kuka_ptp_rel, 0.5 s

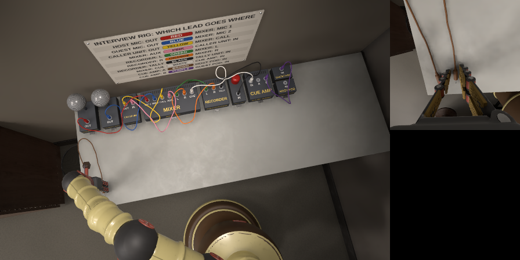R joints -67 49 9 76 4 49 -132, 283 649 22, -7 -3 -100, 29 -96 1, 24. Torso joints 196. Base. Camera 327 219 1294, 21 3 -98, 11 -99 -1

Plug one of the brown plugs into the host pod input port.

PTP_REL {A1 0.14, A2 0.02, A3 0.03, A4 -0.01, A5 0.36, A6 -0.04, A7 -0.34}
GRIP(0.6)
